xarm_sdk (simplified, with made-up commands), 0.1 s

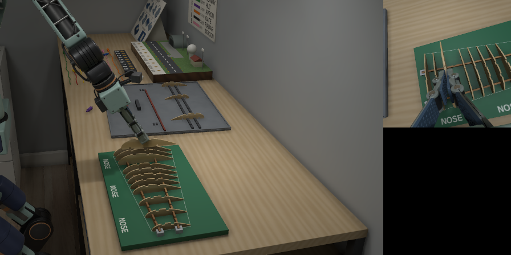R 475 -271 956, 50 0 -87, 0 -100 0, 2. Base. Camera 250 -1455 1537, 27 87 -42, 96 -28 3
arm.set_servo_cartesian([474.8, -270.7, 956.1, -179.8, -29.9, -0.2])
arm.set_gripper_position(13)
base.move(0.0, 0.0, 0.0)

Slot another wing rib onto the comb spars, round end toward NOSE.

arm.set_servo_cartesian([468.0, -286.9, 932.6, -180.3, -29.9, -0.1])
arm.set_gripper_position(0)
